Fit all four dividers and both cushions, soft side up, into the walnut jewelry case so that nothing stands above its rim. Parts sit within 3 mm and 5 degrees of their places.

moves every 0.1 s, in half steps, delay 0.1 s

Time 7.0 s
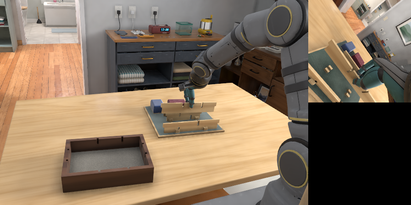C525 R541601462517599504474500597000t513533604i518545606m503546605e568514373

hold
R482496485
R463492468
R438486446
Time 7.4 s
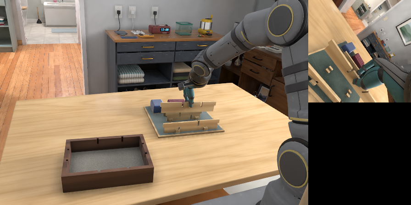C525 R539601461516599504474500597000t513533604i518545606m503546605e568513373

R420484431502502499500
R407484419
R397486413503502498500
R394488408
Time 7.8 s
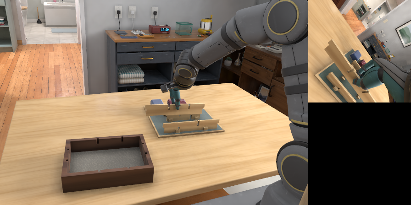C525 R525598448517598505475499597000t513533604i518545606m503546605e564511366

R392490405502502499500
R390496406502502499500
R388500407502502499500
R388504407503502498500e457516498
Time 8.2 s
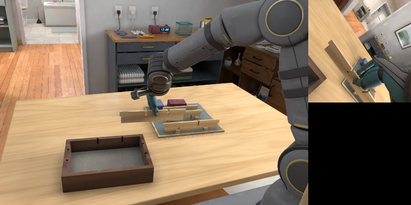C525 R505597431518598506476498597000t513533604i518545606m503546605e558510361

R390508406
R395512410502502499500
R400516416502502499500
R417516431
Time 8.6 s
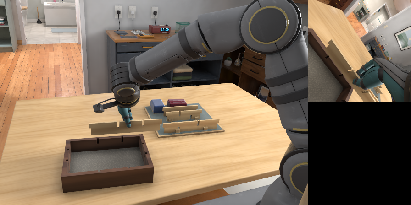C525 R485598414519598508477497597000t513533604i518545606m503546605e550514360

R438516446
R463514468
R481514484
hold
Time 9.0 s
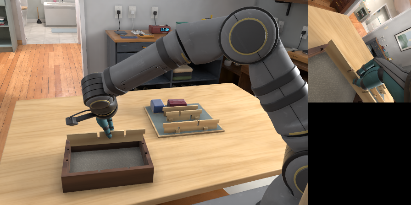C525 R474601405520598508478496597000t513533604i518545606m503546605e541519360

hold
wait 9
R503502505503502500500
R506506508
R506508508503502500500
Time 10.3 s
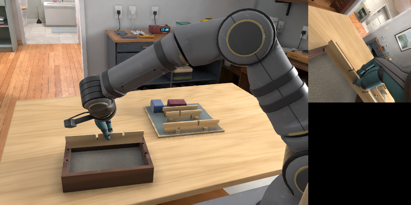C525 R474602405520598509478496597000t513533604i518545606m503546605e540519360

R503508505
R502510503
R503516500
R503520500
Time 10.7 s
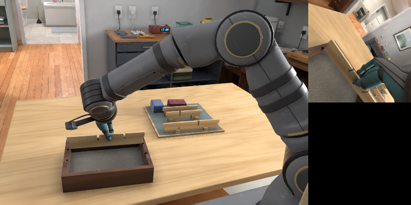C525 R474604406520598510479495598000t513533604i518545606m503546605e540520360

R503522500500500503500
R501516502
R501512502
R502506503
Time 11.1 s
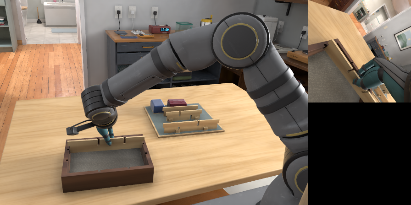C525 R475608406519598510479495598000t513533604i518545606m503546605e538521360

R505504504
hold
R504502502500500497500
R501502502
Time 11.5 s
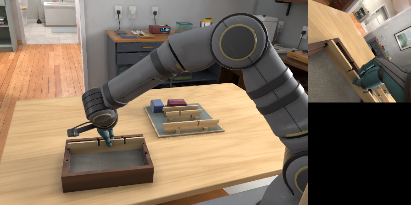C525 R475609406518598510479495598000t513533604i518545606m503546605e538521360

hold
R500500500
hold
hold
hold
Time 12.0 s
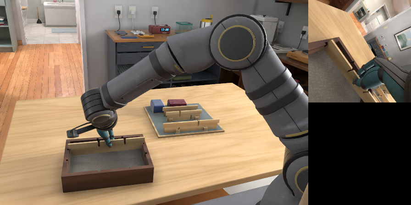C525 R475609406520598510478494598000t513533604i518545606m503546605e538522361

hold
R497500500500498503500
R496500498498498504500
Rt502513495i499490496
R500500500
R500502500
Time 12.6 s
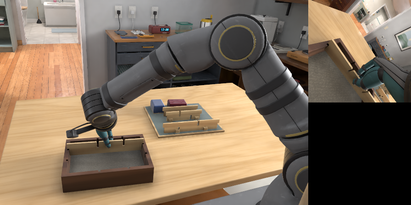C525 R474609406518598509478495597000t513533604i518545606m503546605e538522361

hold
hold
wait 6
R500498500500498497500
R502498499i498489495
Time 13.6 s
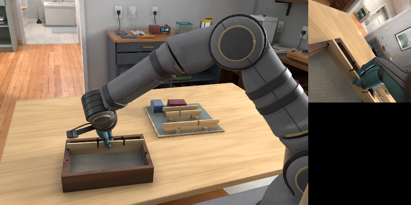C525 R474610406518598509478495597000t513533604i518545606m503546605e538522361

R503498498500498497500
R503500498
R502500499
R498502501
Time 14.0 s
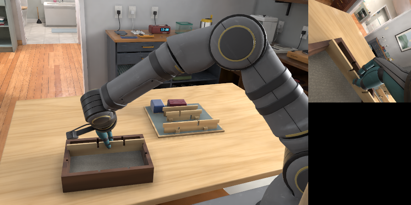C525 R474610405520598510477495597000t513533604i517545605m503546605e538522360

R498502504
R499502506i500490496m501497499
R500500507
R502500506
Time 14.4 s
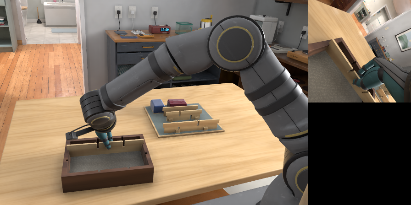C525 R474610406520598510477495597000t512533604i517545605m503546605e537522361

R505500504
R506500501
R506500498
R503502498
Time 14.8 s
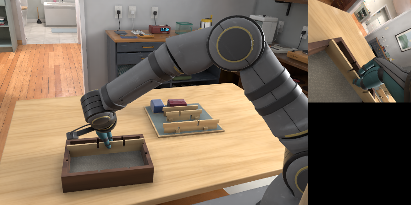C525 R474610406520598510477495597000t513533604i517545605m504546605e537522361

R502502496
hold
R500500500
R500502503
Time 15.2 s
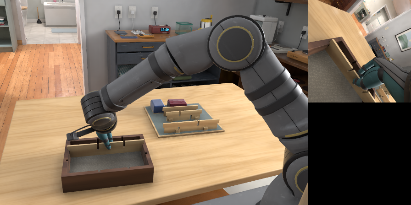C525 R474611406520598510477495597000t513533604i517545606m504546606e537522361

hold
hold
hold
hold
hold
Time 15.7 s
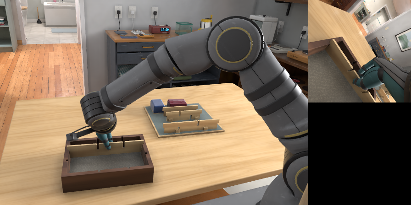C525 R474611406520598510477495597000t513533604i517545606m504546606e537522361

R503504500503500500500
R504508499504502499500
R504514499
R502514499
R503514500
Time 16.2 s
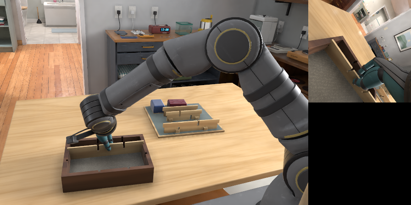C525 R474612406520597512477493597000t513533604i517545606m504546606e536523360

R504510502
hold
R501502502t501510497i500492497m500497499
R501500502t500503499i500497499m500499500
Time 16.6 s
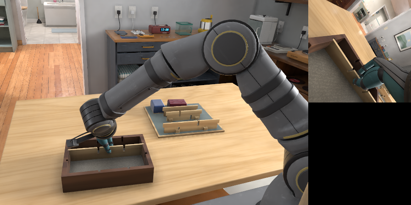C525 R474614406520597512478493597001t513533604i518545606m504546606e535524361

R501498502t500499500i500501500m500501500
Rt500499500i499502500m500502500
Rt500498500i499502500m500502500
Rt500498500i500502500m500503500
Rt500495500i500506500m500506500
Rt500494500i500507500m500506500
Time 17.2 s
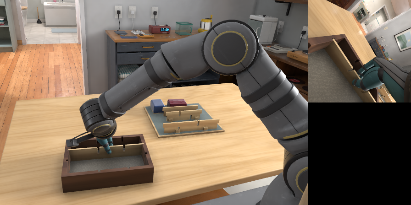C525 R474614406520597512478493597005t513530605i517548606m504549606e535524361

hold
Ri500503500
R503494500
R501484502
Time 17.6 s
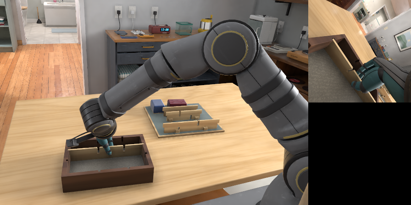C525 R474614406520597512478493597017t513525604i517554606m504554606e535524361

R505472507m499500499
R513460515
R528452527498500501500
R547450545498500504500
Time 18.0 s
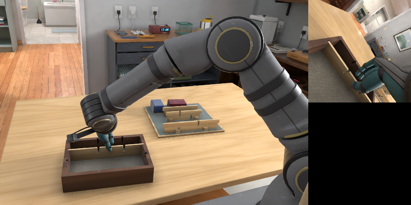C525 R475610407520597512477493597018t513524604i517555606m503554605e537522360

R563454566497498507500
R580462583496498508500
R591470595494498509500
R598478602494498509500
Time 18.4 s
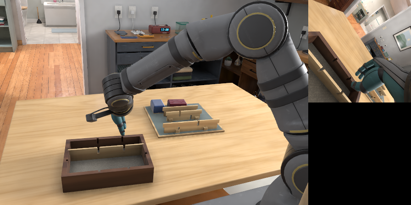C525 R485602417517598510477494597018t513524604i517555606m503555605e547515361

R599484606494498509500
R601488605494500509500
R601492602494500509500
R602502600494498509500
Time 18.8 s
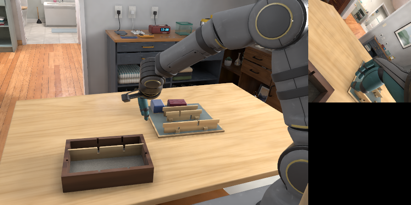C525 R502599435511599506476496597018t513524604i517555606m503555605e556512364

R600510601495498511500
R600518601497498510500
R597522600497498510500
R593526594496498508500
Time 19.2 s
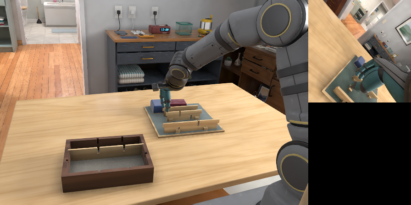C525 R520600453505600503475498597018t513524604i517555606m503555605e563513371

R584524585496498508500
R567520568
R549512549498500504500
R526506526500500503500
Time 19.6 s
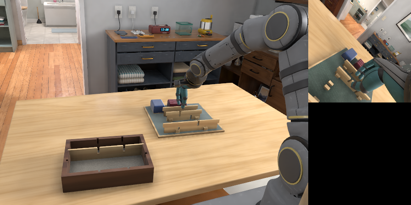C525 R535605469501600500474500597018t513524604i517555606m503555605e572519382

hold
hold
hold
hold
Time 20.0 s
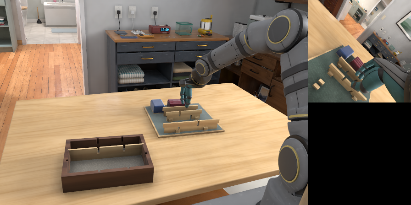C525 R538605472499600500474500597018t513524604i517555606m503555605e574521384

hold
R500500500
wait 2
R502512499
R503524498
R503536498
R503540500t500503500i501496500m500498500
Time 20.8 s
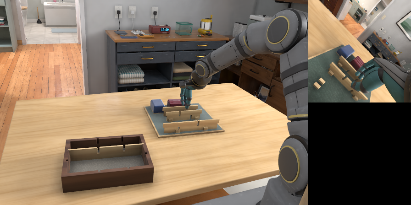C525 R538607472500600500474500597018t513524604i517555606m503555605e574521384

R503538500t500505500i501494500m500496500
R503530500t500505500i500494500m500496500
R502518499t500505500i500493499m500496500
Rt500505500i500493499m500495500
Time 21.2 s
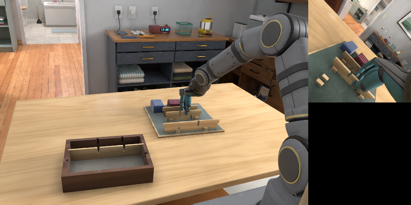C525 R538614472499600500474500597010t513528605i518550606m503551605e572523387

Rt500504500i500494500
Rt499500500i500498500m500495500
Ri500501499m500495500
Rm500495500
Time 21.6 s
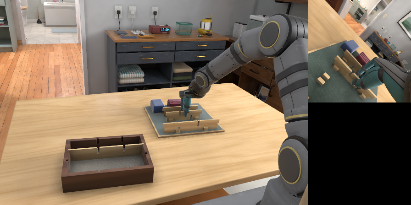C525 R538615471499600500474500597003t513531605i518546607m503547605e572523387

R501496502t501508498i499494498m500500499
R501488502t502514495i499490497m501500498
R501476502t502517494i499487496m501498498
R500466500m501496498
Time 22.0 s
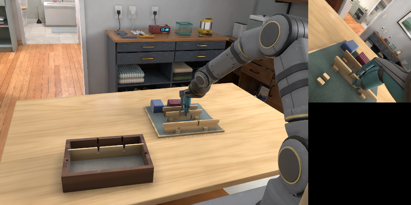C525 R538614472500600500474500597001t513531605i518544606m503546605e572523387

R500450500t501514495e521486488
R500440500
R503440500
R502454499
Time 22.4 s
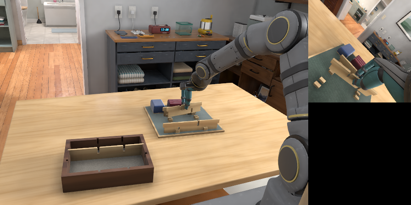C525 R538606472500600500474500597000t513531605i519543606m504546605e575521384

R502472499
hold
hold
Rt503515495
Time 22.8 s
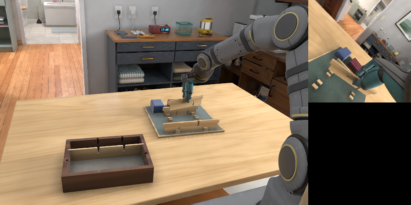C525 R539600471500600500474500597000t512531605i519543606m504546605e576519382

hold
R499498498500498500500
R487494482500490500500
R474490462501480502500
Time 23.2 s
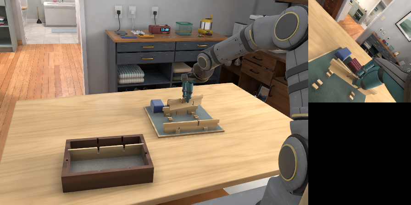C525 R538600471500600500474500596000t513531605i519543606m504546605e576519382

R454488437501464502500
R440486418500452503500
R427486402500442503500
R421484391501438504500
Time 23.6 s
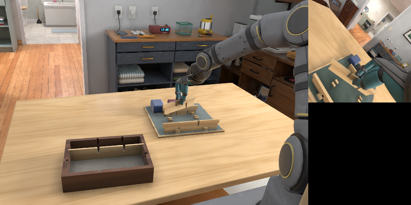C525 R530598460498600500452499588000t513531605i519543606m504546605e580516378

R418486387499434506500
R418490384499434506500
R417498385498434504500
R412504386498434504500t504515495i497488495
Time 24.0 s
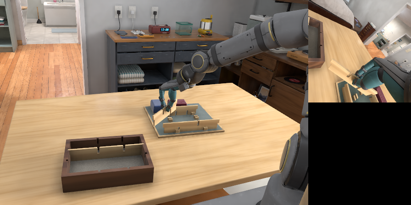C525 R515596439496600500422497562000t513531605i519543606m504546605e587514375

R411508387496432505500
R412510388496432505500
R417512392496436505500e501546558
R422512399495440503500
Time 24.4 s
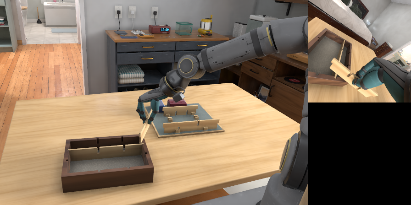C525 R499598419495600497404496526000t513531605i518543606m504545605e590518380

R436516416497450502500
R450518435497460502500
R470518457498474501500
R485514479498486501500
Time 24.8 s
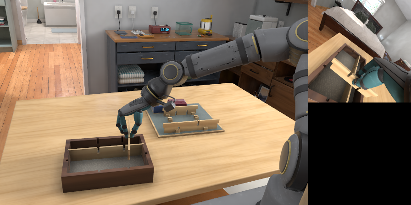C525 R488601404495600494400495496000t513531605i517543606m504545605e587526389

R495508493
hold
hold
Rm500497499
hold
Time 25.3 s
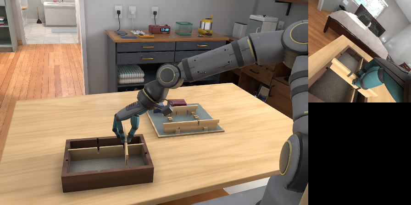C525 R486602402495600493400494492000t513531605i517543606m504545605e585528391

hold
hold
R500502500497490500500
R497506500494482499500
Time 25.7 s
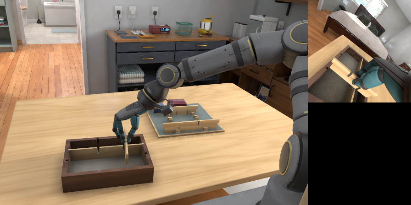C525 R486602402495600493400494492000t513532605i517543606m504546605e585528391

R497506500494484499500
R498504501
R502508499
R502514499
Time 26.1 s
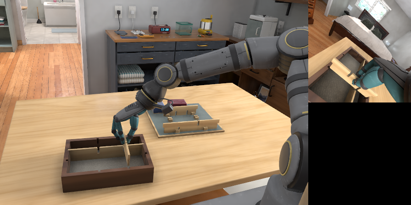C525 R486603402496599490401495485000t513532605i517544606m504546605e585532394

R502518499498500501500
R499520498497500500500
R500518500497500500500
R500514500497500500500
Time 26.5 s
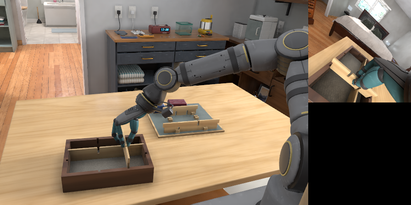C525 R486606402496599489401494484000t513531605i517544606m504545605e584533395

R502508503
R501504504
R501502504503500500500
hold
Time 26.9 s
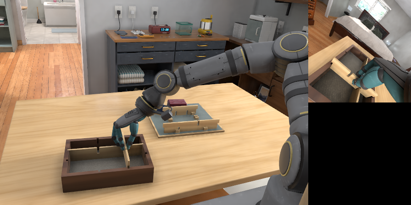C525 R486608402496599488401494484000t513531605i517544606m504545605e584535396

R502500499503500500500
R502500496
hold
hold
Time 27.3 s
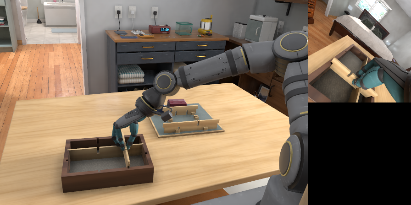C525 R486609402496599490401494484000t513531605i517544606m504545605e584534396

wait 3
R501498502503500500500
R501498504504500502500
hold
R501500502
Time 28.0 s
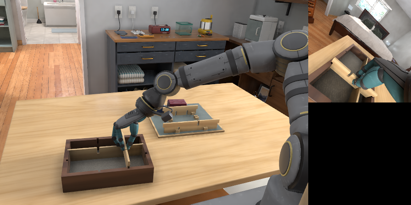C525 R486609402496599491401494484000t513532605i517544606m504545605e584534395

hold
R502502499
hold
hold
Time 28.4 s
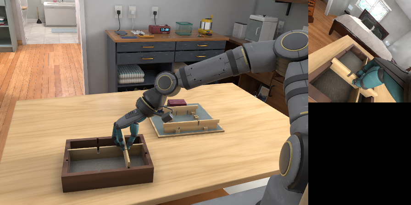C525 R486609402495600491401494484000t513531605i517544606m504545605e584534395

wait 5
R501500502502498499500
R502502503
R501504502
R499504498t503514495m499498499
